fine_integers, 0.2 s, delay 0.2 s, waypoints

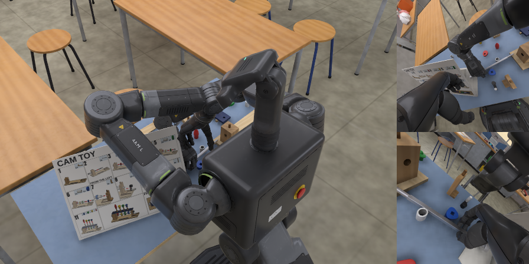R 384 -66 764, 0 -2 -100, -100 -9 0, 7, tips 15 35 124, 24 57 125, 6 57 125, -10 40 65, -21 39 59. L 267 -26 1004, -32 0 -95, -92 -25 31, 66, tips 15 -6 125, 21 -87 126, 4 -87 125, -12 -88 122, -27 -87 110. Base. Camera -318 509 1878, 52 -47 -72, -67 -74 0
38357,-6554,76369,23102,-21083,298,653,1522,3543,12370,2375,5677,12513,610,5715,12483,-969,4003,6515,-2113,3920,5897,26711,-2560,100390,23056,-17826,-3754,6567,1503,-648,12473,2097,-8712,12568,407,-8717,12533,-1246,-8775,12159,-2700,-8723,10976,0,0,0

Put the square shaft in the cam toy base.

37679,-6307,79263,23095,-21078,309,0,1724,5384,11624,2192,4804,12153,604,4853,12013,-966,4000,6088,-2041,3923,5523,26703,-2572,100395,23061,-17828,-3760,6575,1522,-609,12440,2098,-8689,12559,404,-8701,12531,-1248,-8759,12158,-2753,-8942,10902,-2,-15,-7
